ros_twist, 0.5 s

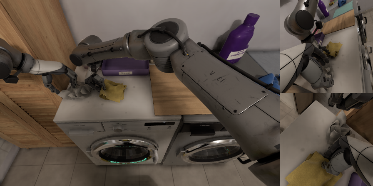R 618 196 30, 0 -48 -88, 1 88 -48, 0, tips 18 45 132, 24 60 135, 7 61 134, -11 57 132. L 522 316 138, 0 0 -100, -62 79 0, 49, tips 13 -19 134, 25 -83 136, 7 -83 135, -11 -84 131. Base. Head 0 49. Camera 134 4 553, 66 0 -75, 0 -100 0

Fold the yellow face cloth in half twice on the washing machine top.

right_twist: {linear: {x: -0.001, y: 0.006, z: -0.003}, angular: {x: 0.21, y: 0.02, z: 0.00}}
right_gripper: {position: 0.015}
right_thumb: {thumb_x: -0.004, thumb_y: -0.041, thumb_z: 0.012}
right_index: {index_x: 0.004, index_y: 0.030, index_z: 0.007}
right_middle: {middle_x: 0.000, middle_y: 0.013, middle_z: 0.005}
right_ring: {ring_x: 0.000, ring_y: 0.018, ring_z: 0.000}
left_twist: {linear: {x: 0.000, y: 0.000, z: 0.000}, angular: {x: 0.00, y: 0.00, z: 0.00}}
left_gripper: {position: 0.049}
left_thumb: {thumb_x: 0.000, thumb_y: 0.000, thumb_z: 0.000}
left_index: {index_x: 0.000, index_y: 0.000, index_z: 0.000}
left_middle: {middle_x: 0.000, middle_y: 0.000, middle_z: 0.000}
left_ring: {ring_x: 0.000, ring_y: 0.000, ring_z: 0.000}
cmd_vel: {linear: {x: 0.000, y: 0.000}, angular: {z: 0.000}}
head: {pan: 0.00, tilt: 0.00}
